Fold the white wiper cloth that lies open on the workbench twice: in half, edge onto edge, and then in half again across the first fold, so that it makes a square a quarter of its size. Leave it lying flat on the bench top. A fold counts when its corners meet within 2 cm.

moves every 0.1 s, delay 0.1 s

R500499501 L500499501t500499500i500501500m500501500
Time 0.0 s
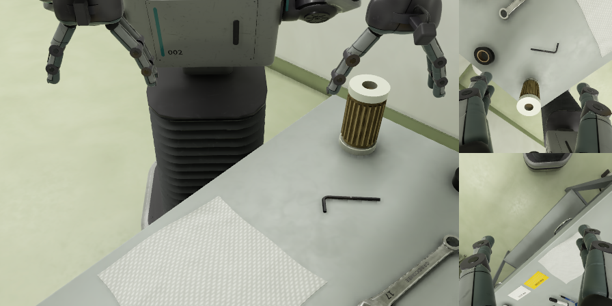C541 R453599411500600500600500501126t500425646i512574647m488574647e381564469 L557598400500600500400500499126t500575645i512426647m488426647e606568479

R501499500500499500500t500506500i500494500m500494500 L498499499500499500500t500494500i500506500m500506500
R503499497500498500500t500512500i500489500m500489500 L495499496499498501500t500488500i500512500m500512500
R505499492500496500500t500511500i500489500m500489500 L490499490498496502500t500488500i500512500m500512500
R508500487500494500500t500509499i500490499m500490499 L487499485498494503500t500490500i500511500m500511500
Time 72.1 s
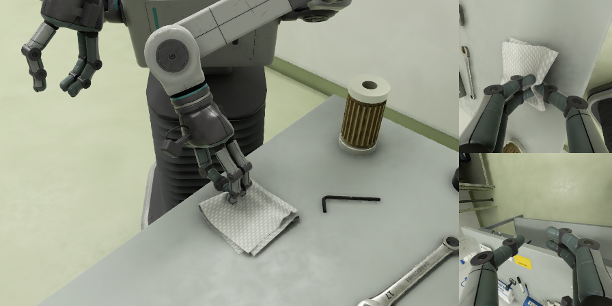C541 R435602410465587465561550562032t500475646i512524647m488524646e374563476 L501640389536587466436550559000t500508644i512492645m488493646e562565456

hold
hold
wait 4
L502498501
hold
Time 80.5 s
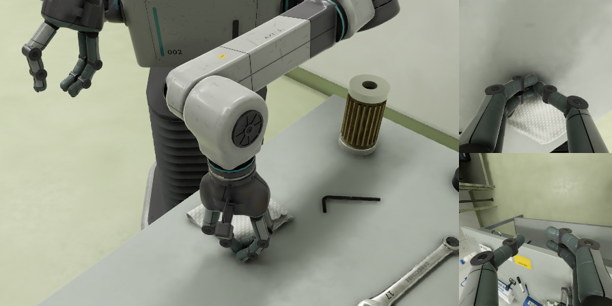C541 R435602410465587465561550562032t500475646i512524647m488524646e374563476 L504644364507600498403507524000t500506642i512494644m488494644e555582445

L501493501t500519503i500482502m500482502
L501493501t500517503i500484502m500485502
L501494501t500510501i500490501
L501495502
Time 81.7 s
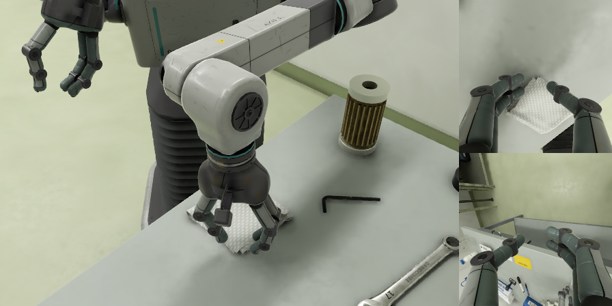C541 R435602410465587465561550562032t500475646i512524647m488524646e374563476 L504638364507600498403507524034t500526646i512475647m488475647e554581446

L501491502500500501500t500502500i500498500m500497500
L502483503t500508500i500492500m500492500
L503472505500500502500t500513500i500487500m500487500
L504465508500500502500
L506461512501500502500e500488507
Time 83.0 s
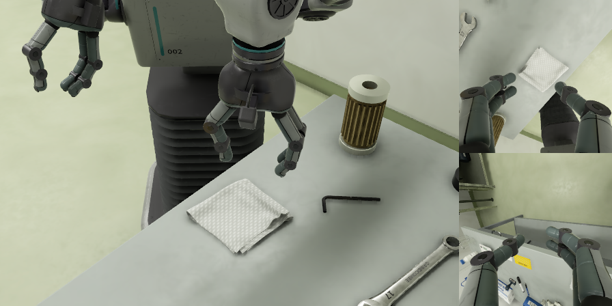C541 R435602410465587465561550562032t500475646i512524647m488524646e374563476 L509609376500600500403500524060t500539646i512462647m488462647e564568454

hold
hold
hold
hold
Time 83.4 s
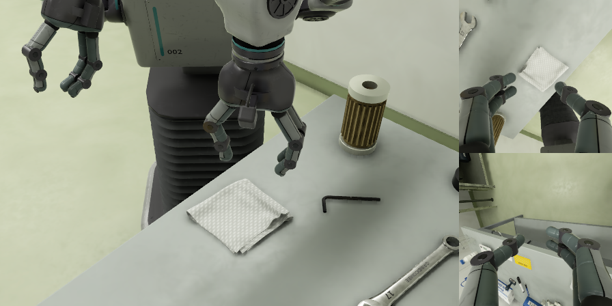C541 R435602410465587465561550562032t500475646i512524647m488524646e374563476 L509609376500600500403500524060t500539646i512462647m488462647e564568454

hold
hold
hold
hold
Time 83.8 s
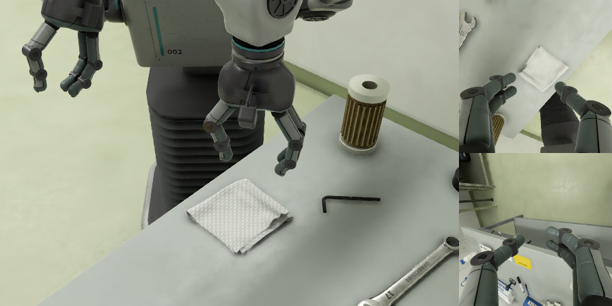C541 R435602410465587465561550562032t500475646i512524647m488524646e374563476 L509609376500600500403500524060t500539646i512462647m488462647e563568454

hold
hold
hold
hold
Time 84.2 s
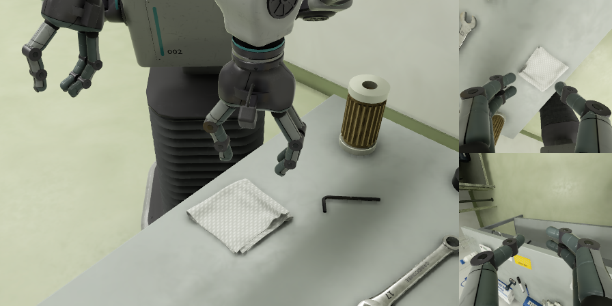C541 R435602410465587465561550562032t500475646i512524647m488524646e374563476 L509609376500600500403500524060t500539646i512462647m488462647e563568454

done
